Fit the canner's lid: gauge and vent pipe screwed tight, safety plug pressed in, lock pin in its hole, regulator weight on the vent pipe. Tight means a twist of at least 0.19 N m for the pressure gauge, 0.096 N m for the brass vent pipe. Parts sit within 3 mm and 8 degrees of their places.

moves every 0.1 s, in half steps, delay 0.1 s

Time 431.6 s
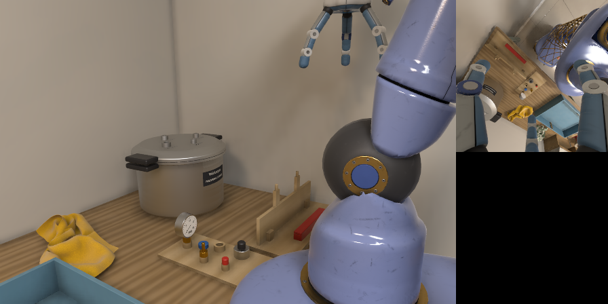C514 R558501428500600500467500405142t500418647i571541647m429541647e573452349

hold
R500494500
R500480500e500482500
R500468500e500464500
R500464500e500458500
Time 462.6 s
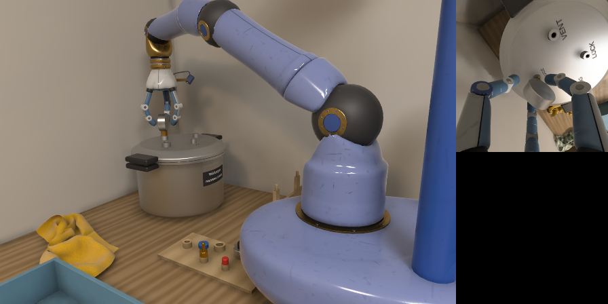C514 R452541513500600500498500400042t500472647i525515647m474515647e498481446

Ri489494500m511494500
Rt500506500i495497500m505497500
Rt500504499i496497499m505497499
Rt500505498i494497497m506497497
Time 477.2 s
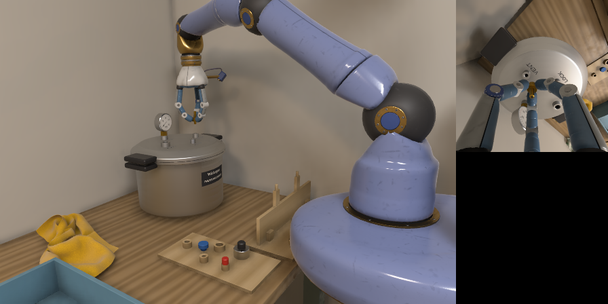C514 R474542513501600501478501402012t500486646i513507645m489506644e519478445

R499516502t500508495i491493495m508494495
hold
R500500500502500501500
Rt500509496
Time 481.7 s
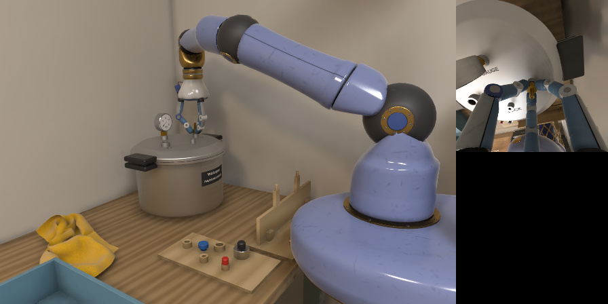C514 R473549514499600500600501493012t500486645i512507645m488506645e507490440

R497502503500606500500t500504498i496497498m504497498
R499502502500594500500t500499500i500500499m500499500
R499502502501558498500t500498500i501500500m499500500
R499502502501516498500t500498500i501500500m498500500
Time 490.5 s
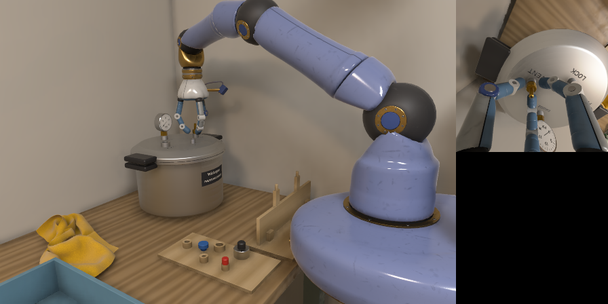C514 R474549514500600500469500405026t500479646i518511646m482510646e518480446

R502498501502400501500t500509500i496497500
R500498500500438500500t500504500i496497500m504498500
R498500499500476500500t500498500i496497500m504497500
Ri496498500m504497500
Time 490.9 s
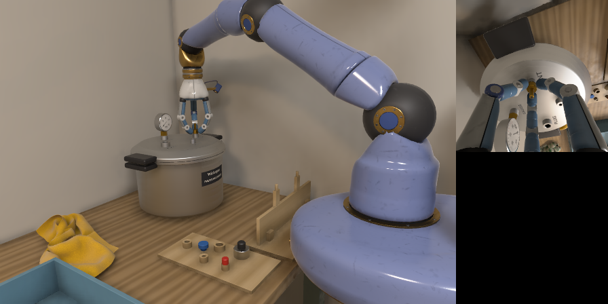C514 R474549515500600500517500401016t500483647i514508647m486508647e520479447

Rt500508497i494496496m507496496
R500500500500508500500t500513495i489494493m510495493
R500500500500542500500t500511496i491495494m508496494
R500498500500582500500t500510496i489494494m510494494
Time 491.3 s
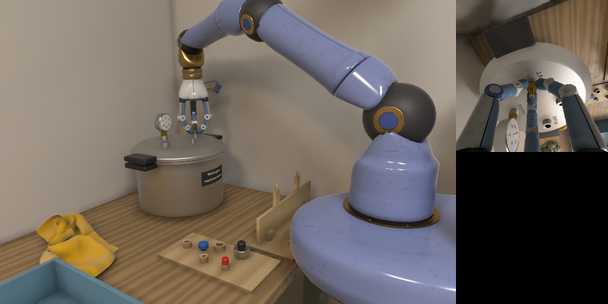C514 R474549515500600501505501400013t500485646i513507646m489507645e519479447

R500498500500608500500t500512495i486493492m511493493e483510490
R500498500500616500500t500513494i485491491m513491492
R501498498500620500500t500514493i483490489m515490490
R501498498500622500500t500516492i481489488m517489489
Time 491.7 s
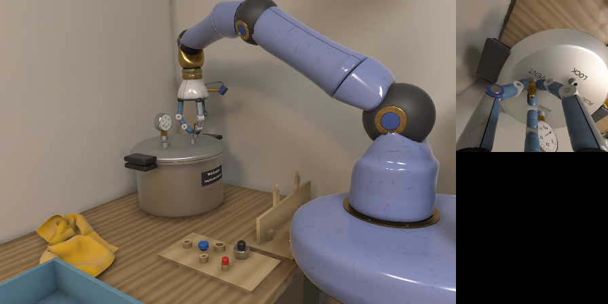C514 R474549514500600501431501428012t500485646i512507646m488507645e516480445

R503498499500622500500i482489488m517490489
R501498498500620500500e486510491
R501498498499620502500m518490489
R501498498499620502500
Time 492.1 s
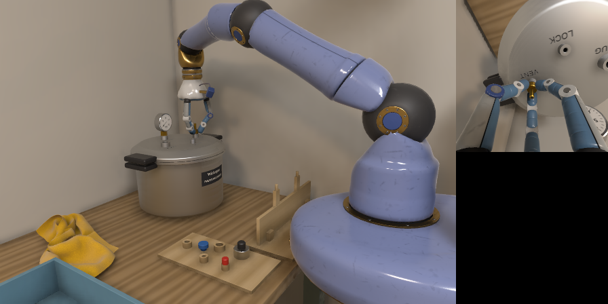C514 R474549514500600500400500507012t500486646i512508646m488507645e514482443

R501498498500622500500
R501498498500622500500e485514491
R501498498500620500500
R501498498500620500500
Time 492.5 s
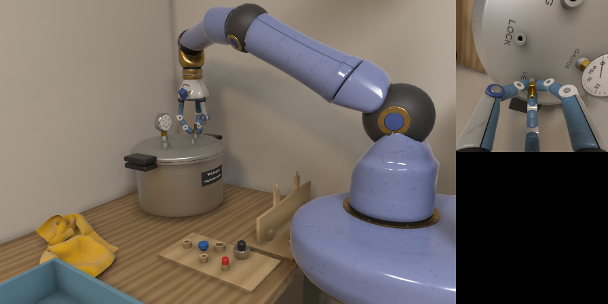C514 R474549513501600500442500582012t500486646i512508646m488508646e511485442

R501498498500622500500
R501498498500622500500
R501498498500620500500e488512492
R501498498502620501500
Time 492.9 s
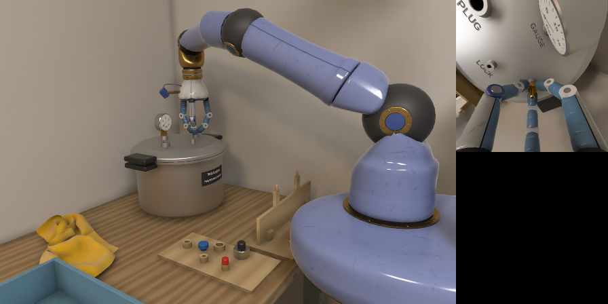C514 R474549514500600499526501597012t500487646i512508646m489508645e509487441

R501498498502622501500
R501498498500622500500
R500498500500620500500
R500498500500620500500e489516495
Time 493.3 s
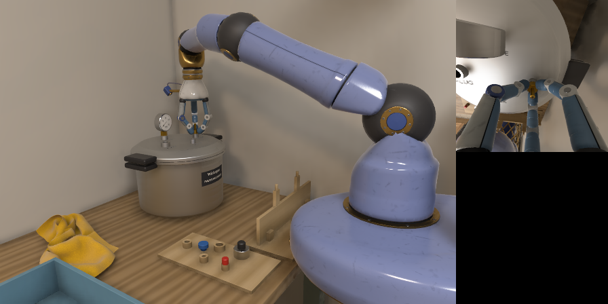C514 R473549514500600500591500541012t500486646i512508646m489508645e507489440

R501498498500620500500
R500498500500620500500t500512494i485491491m513492492
R501498498500616500500t500504498i495497498m504497498
R501498498500602500500t500499500i500501500m499500500
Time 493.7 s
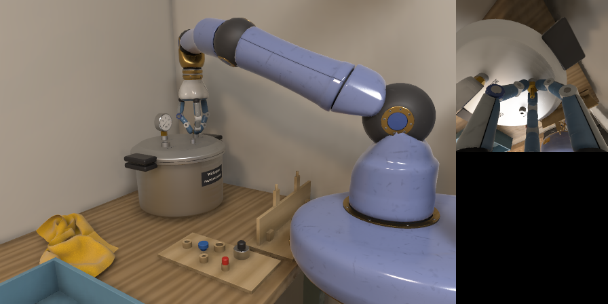C514 R473549514499600500591501458013t500486646i513508646m489508646e506491439

R501498498500562500500t500499500i501501500m499501500
R501498498501518498500t500499500i501501500m498501500
R502500501501464498500t500499499i501502499e497504501
R502500501500422500500t500496499i503503499m496502500
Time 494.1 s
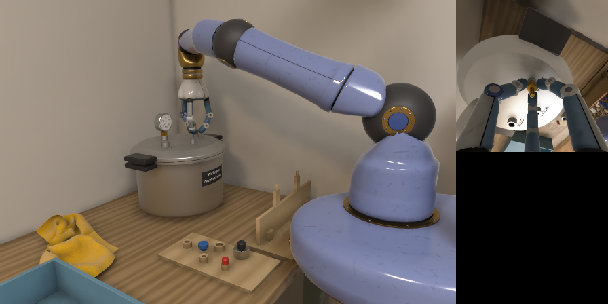C514 R474549514500600500582500443017t500483647i515509646m487509646e505492439

R502500501500398500500t500495499i504502500m495502500
R502498501500390500500t500496500i503501501m496502501
R500498500500388500500m497501501e507492503
R500500500500386500500
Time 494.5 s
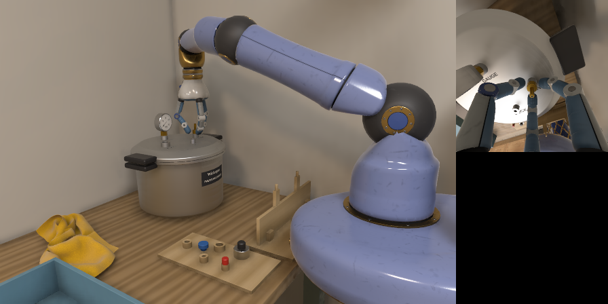C514 R474549514500600500599500516026t500478646i518511647m483511646e507490439

R498500499500386500500
R500498500500386500500m499500500
R500498500500386500500e506492505
R500500500500386500500
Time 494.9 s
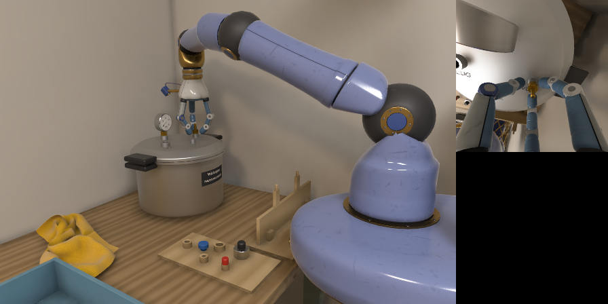C514 R473549514500600500554500584027t500478646i518511647m482511647e508487440

R500500500500386500500
R500500500500386500500
R500498500500386500500
R500498500498386499500e508496506
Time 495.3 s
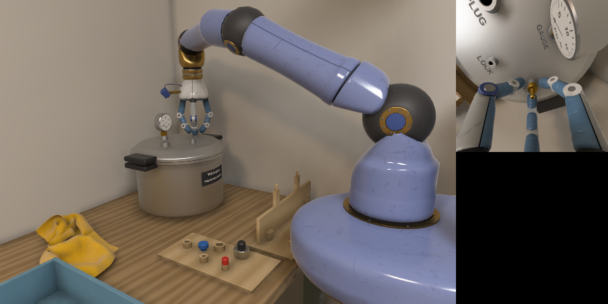C514 R474549513500600500475500597027t500478646i518511647m482511647e511485441

R500498500500386500500
R500500500500386500500
R503500499500386500500
R502500501500386500500t500502500i498498500m502499500
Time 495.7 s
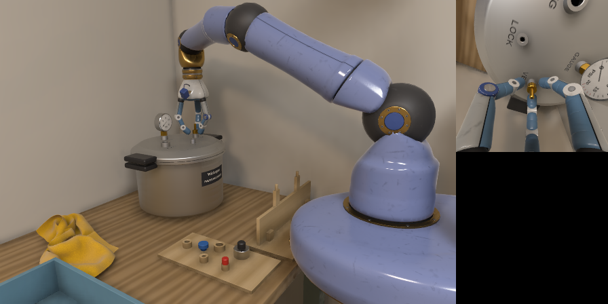C514 R474549513500600500412500547027t500478646i518511647m482511647e513483442

R500500500500392500500t500507500i496497500m504498500
R500500500500406500500t500509500i496497500e505498504
R500500500501440498500t500504500i495497500m504497500
Rt500504500i495497500m504497500
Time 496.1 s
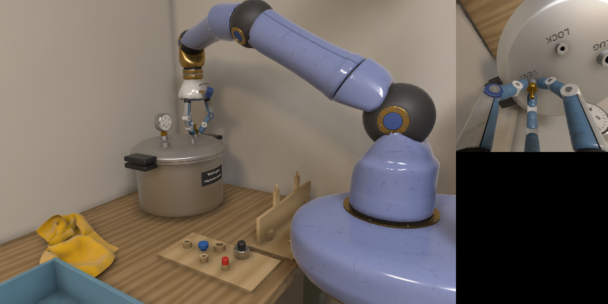C514 R475549514501600500401500484017t500485647i514508647m485509647e514482443

R498500499500496500500t500499500m502499500
Rt500506497i493496496m507496496
Rt500512494i486492491m515492491
R500500500500506500500t500518490i481489486m521489486
R500498500500530500500t500516492i482490488m519490488
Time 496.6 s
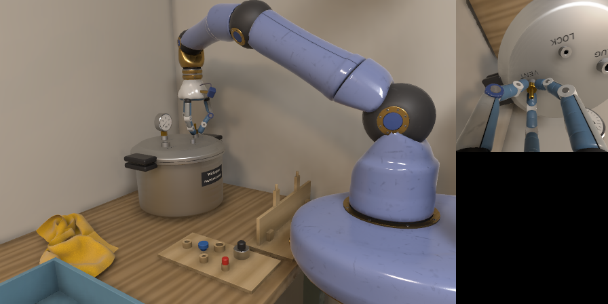C514 R475549514501600500402501482013t500486646i512506646m487507646e514482443

R500498500500558500500t500516492i482490488
R500498500500582500500t500517491i481490487m520488487
R500498500500598500500t500519489i478488484m522486484
R498498499500604500500t500521488i475487482m524484482
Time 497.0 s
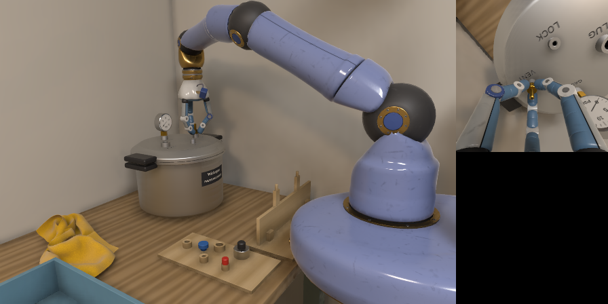C514 R474549513501600500404501528012t500487646i512506646m488508646e513483443

R498498499500606500500t500522487i474486480m525483480
R500498500500606500500m525483481e487512490
R498498499500606500500
R498496499500606500500
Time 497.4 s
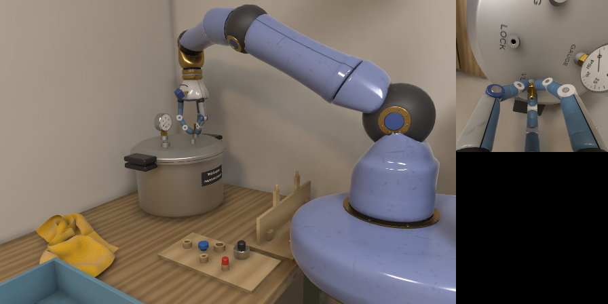C514 R474549513500600499450501587011t500487646i512506646m488508646e510486442

R500496500502606501500
R500498500502606501500
R498498499500604500500
R500498500500590500500
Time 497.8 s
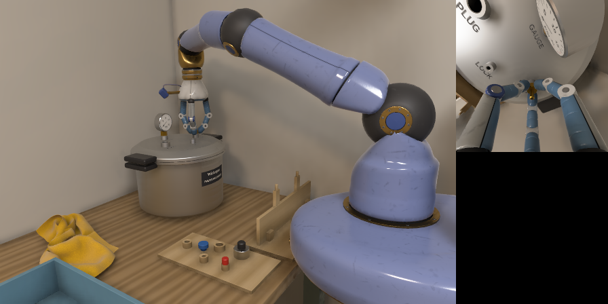C514 R473549514500600500525500597011t500487646i512506646m488508646e509487441

R500498500500576500500i474487481m525482480e493510497
R498498499500562500500
R498496499500554500500
R498496499500550500500
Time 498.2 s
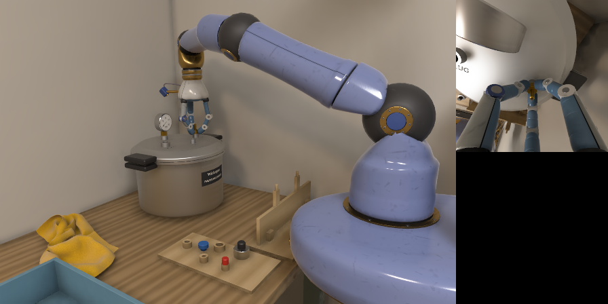C514 R473549514500600499570500571011t500487646i512506646m488509646e508489441

R498498499500548500500m524480480
R498498499502548501500
R498498499502548501500
R498496499500536500500i472489480m522478480
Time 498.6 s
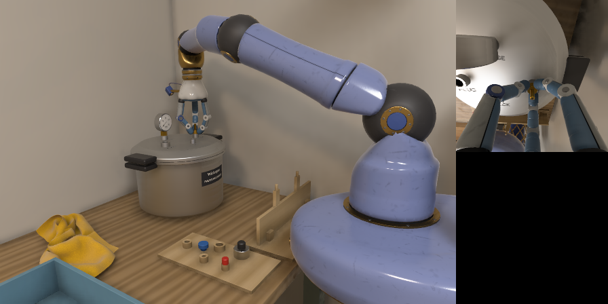C514 R473549514500600500591500542011t500488646i513505646m489510646e507489440

R498496499500524500500
R500498500500518500500
R500500500500496500500i470491480m520476481
hold
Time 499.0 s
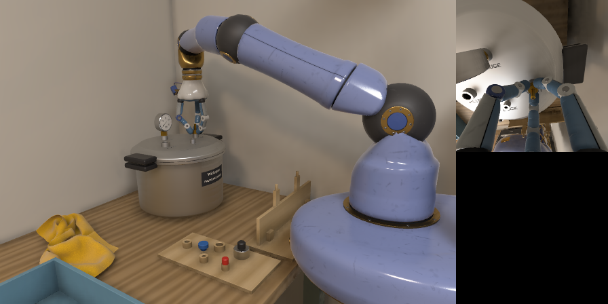C514 R473549514500600500597500526011t500488645i514503646m490510645e507489440

Ri469493480m519475481
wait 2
Rt500515492i478493487m515482487
R500498500t500504498i493498497m504494497
R500496500t500499500i501500500m499500500
Rt500499500i501501500m499500500
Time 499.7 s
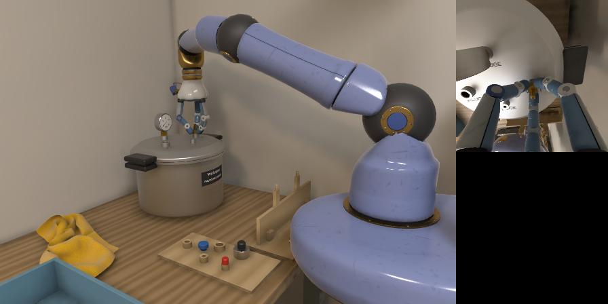C514 R473549514500600500595500531014t500487646i515504646m488511646e507489440

Rt500498500m499500500
Rt500498499i501501499m499500499
Rt500495500i503503500m496501500
Rt500495500i503505500m494501500
Rt500496501m495500501
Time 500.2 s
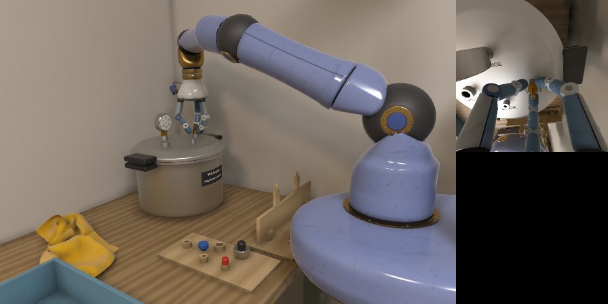C514 R473549514500600500595500531023t500481646i518508646m484512646e507489440

Rt500498501m498499501
R500496500
R501480498t500499500m500499500
R503462493500498500500
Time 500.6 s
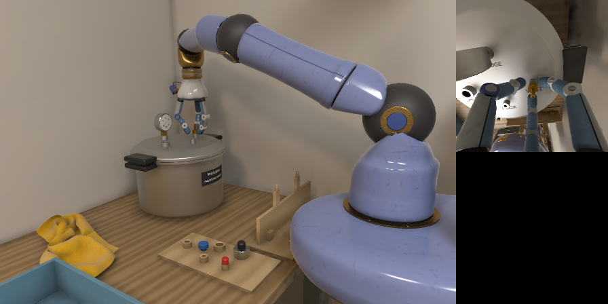C514 R473547514500600500595500531026t500479647i519510646m482511647e508488440

R508450473500488500500
R513448444500476500500t500499500i501501500m499501500
R515460406500456500500
R516480380500440500500t500498500i501502500m498501500e504424376
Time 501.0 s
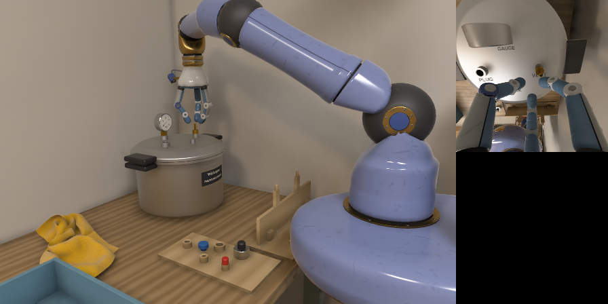C514 R475538503499600500588501547028t500478646i520511646m481511647e508477428

R517500364499430497500i501501500e518428372
R516514360499428497500t500498500i501501500m498501500e533434381
R517524364499428497500
R516534371499430497500t500498500i501501500m498501500
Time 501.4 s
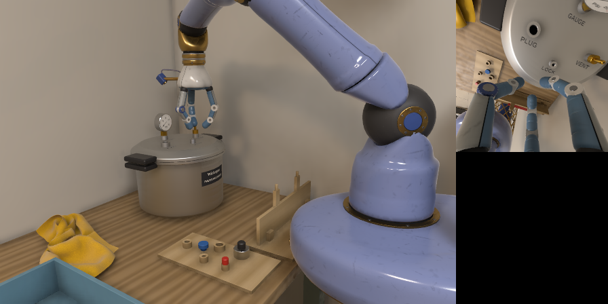C514 R479540474499600500554501584032t500476647i521512646m479512647e515463403

R512544373499430497500t500499500
R512552373499428497500t500498500i502501500
R513560376499428497500t500499500
R512572384498430499500e536482461
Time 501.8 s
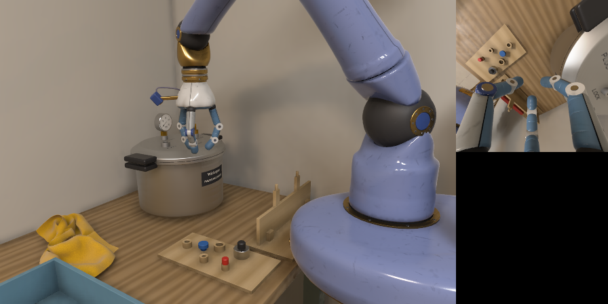C514 R482551448500600500506500600035t500474647i522513646m478513647e527454390

R510588397498430499500
R508600411498430499500
R507604433500436500500
R506602454500442500500
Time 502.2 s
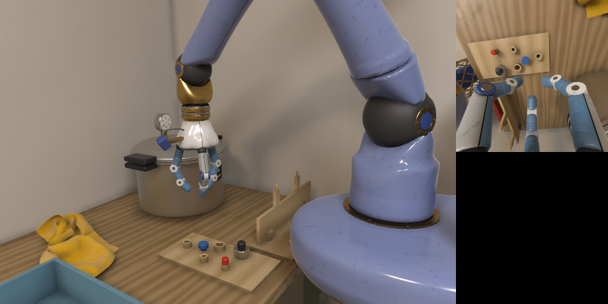C514 R484571429500600500457500590036t500474647i523513646m478513647e527455386

R505584476500454500500
R502562490497468501500
R501542498497484501500
R500528500
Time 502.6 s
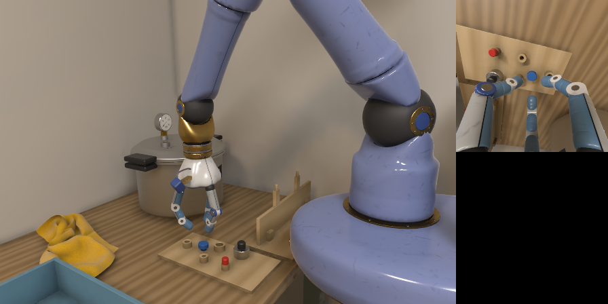C514 R485586426501600500436501577036t500474647i523513646m478513647e519460390

R500514500
hold
hold
hold
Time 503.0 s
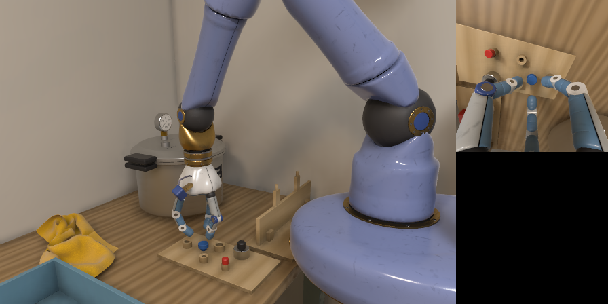C514 R485588426501600499436501577036t500474647i523513646m478513647e518461390

R500502500
R499516502502500501500
R499532502t500503500i498499500m502499500
R500538500t500508500i493496500m507496500
R500534500t500507500i494497500m505497500
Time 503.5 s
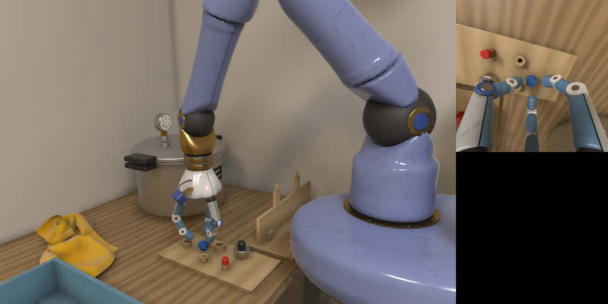C514 R484592426500600500436500577034t500476647i522513646m479512647e515463392

R502520501t500504499i494497498m506497498
R502508501t500502500i499499500m502499500e494504499
Rt500500501i497498500m504498500e498502495
Rt500499500m499500500
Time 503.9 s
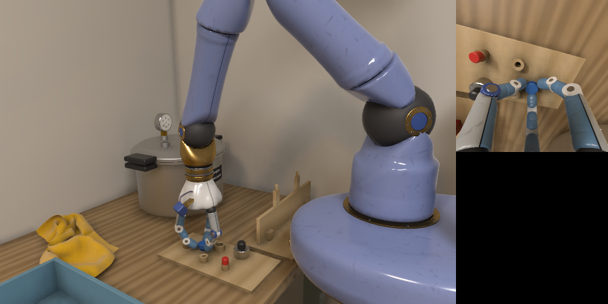C514 R485596426500600500436500577022t500481646i516509646m484510646e513465392

Ri497498501m499500500
Rt500506498i496498498m505497498
Rt500510497i491495495m512493495
Rt500510496i491495494
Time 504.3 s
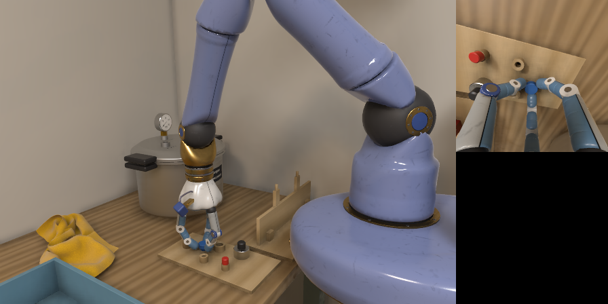C514 R485596426500600500436500577019t500482646i514508646m484509646e513465392

R500496500t500510496i489494494m513492494
R500482500
R499462502
R497434507m512492493
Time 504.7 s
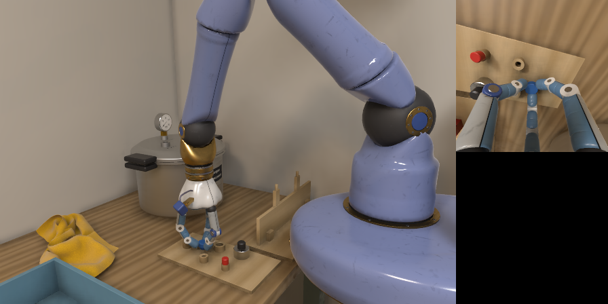C514 R485594426500600500436500577018t500483646i514508646m485509647e515463391

R494412513t500510495i489494494m513492492
R487396527502500501500t500512494i487493493m515491491
R478386543t500513494i486492492m516490491
R470386559500500500500t500513493i485492491m517489490
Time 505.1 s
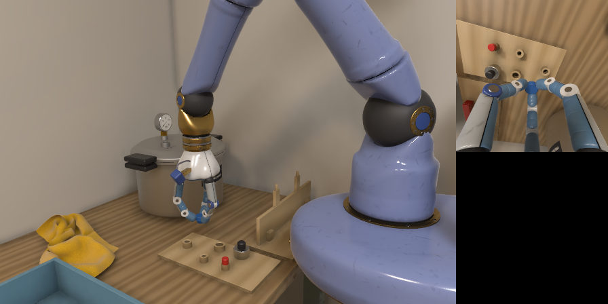C514 R483574430499600501436499577017t500483646i514508646m486509646e527454390

R465392572500500500500e514490517
R462404582e494502522
R458412586e478510529
R454420595502500501500e466520539
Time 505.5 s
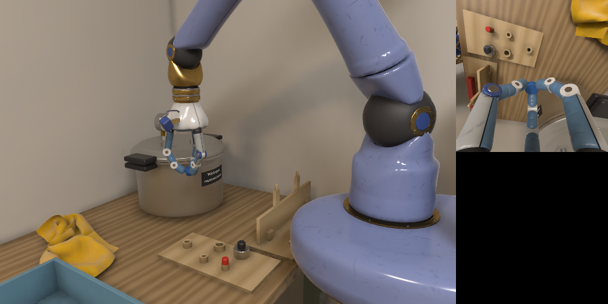C514 R475553445499600500436499577017t500483646i514508645m486509646e527454395

R451426601
R449436606
R448448608
R448470608
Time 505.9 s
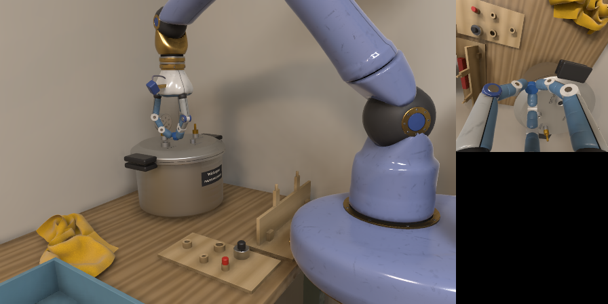C514 R465538466499600501436498577017t500483646i514508645m486509646e517462408

R451492601501500503500
R464522574
R477542545
R489542519
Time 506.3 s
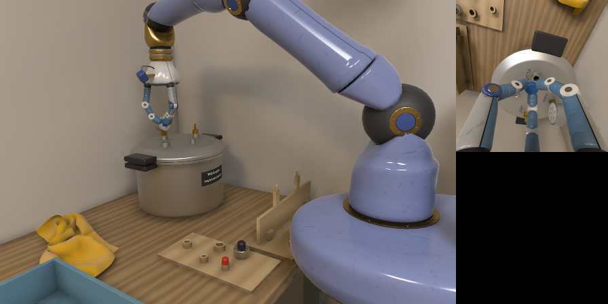C514 R456538483499600501436499577017t500483646i514508645m486509646e509473422

R496532509
R499518502t500511495i488494494m514490491
Rt500509496i491496496m512491493
hold
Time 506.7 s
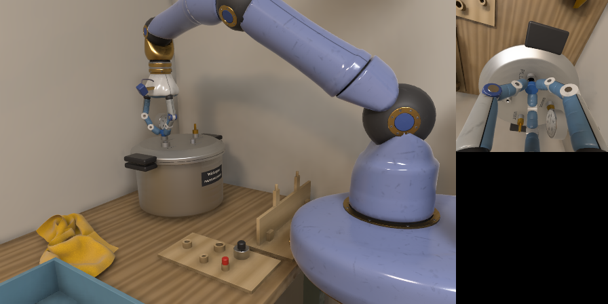C514 R455544485498600501436498577017t500483646i514508645m486509646e508474422

hold
R502500501502500501500
R501504503503500497500
R501506503505500494500
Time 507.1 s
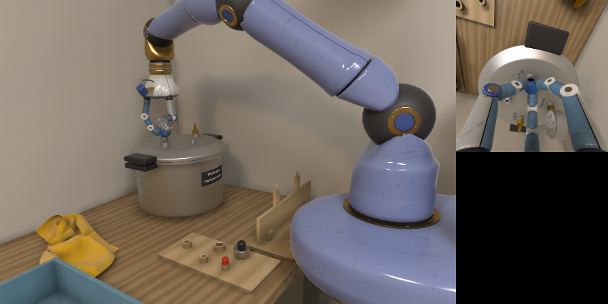C514 R456544485498600502436497577018t500483646i514508646m486509646e508474422

R500510504506500492500
R501512503
R501510503502500496500
R502510501
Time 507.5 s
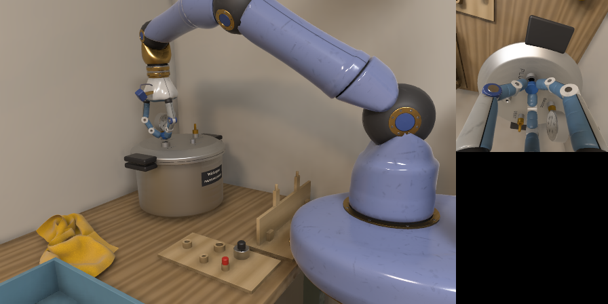C514 R456546486502600505436497576018t500483646i514508646m486509646e507476421

R499510502
R500510500
R500510500
R500510500
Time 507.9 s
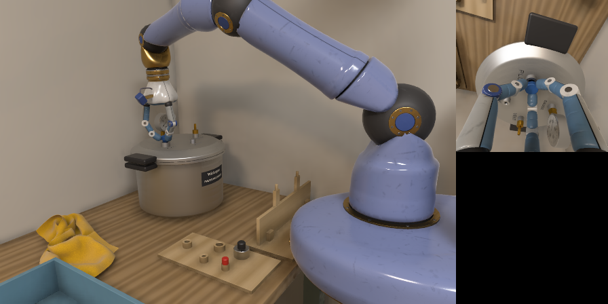C514 R456548486503600505436498576017t500483646i514508646m486509646e506477421

R499514502t501511495i489495495m514490492
R501516503t501513494i487494494m515490491
R501520503t501515493i485494493m516489490
R500522504t501515493m516490491
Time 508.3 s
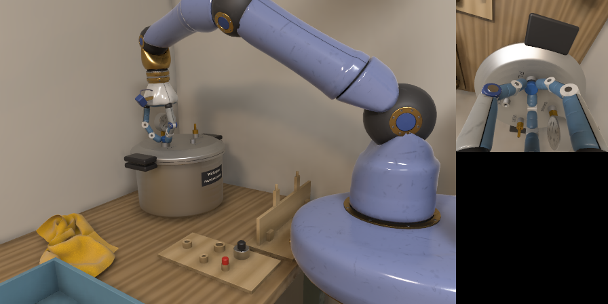C514 R456549486503600505436497576017t500483646i514508646m487509645e506477421

R499500502t501514493m516489490
Rt501514494i486494493
hold
hold
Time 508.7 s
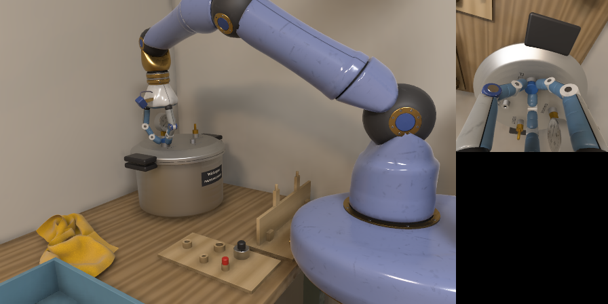C514 R456550486503600505436498576017t500483646i514508646m486509646e506478422

hold
hold
R500500500
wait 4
R499500502500500500500t501507497i493497497m509494495
Rt500501500i499500500m501500500
Rt500499500i501500500m499500500
Rt500499500i501501500m499501500
Rt500498499i502501499m499501499
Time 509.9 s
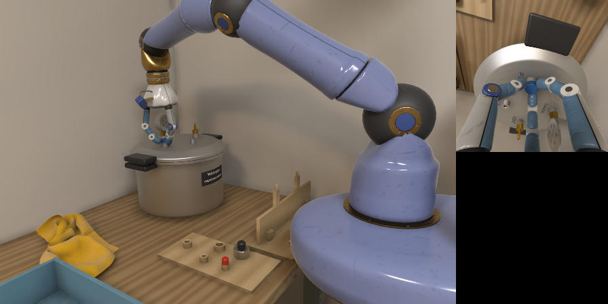C514 R456550486503600505436498576022t500481646i516509646m484510646e506477422

Rt500498500i502502500m498501500
Rt500497500i503502500m497502500
Rm498501500
Rm498501500
Rt500499500i502501500m498500500
R501490498
